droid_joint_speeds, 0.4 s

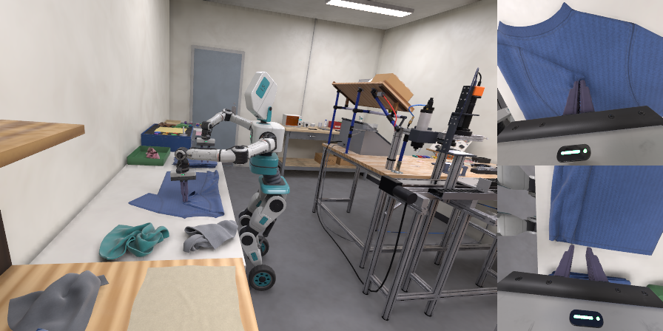R joints 109 17 -110 90 -72 77 -29, 468 -51 924, 0 0 -100, 99 12 0, 30. L joints 80 56 -83 64 87 -92 -76, 513 469 849, -9 -1 -100, 99 12 -9, 3. Torso joints 330. Base. Camera 287 1750 1455, -8 -95 -29, -99 5 9

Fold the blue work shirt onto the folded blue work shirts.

[-0.18, 0.02, -0.14, 0.21, -0.24, -0.25, 0.21, 0.77, 0.00, 0.00, 0.00, 0.00, 0.00, 0.00, 0.00, 0.99, 0.000, 0.000, 0.000, 0.000]
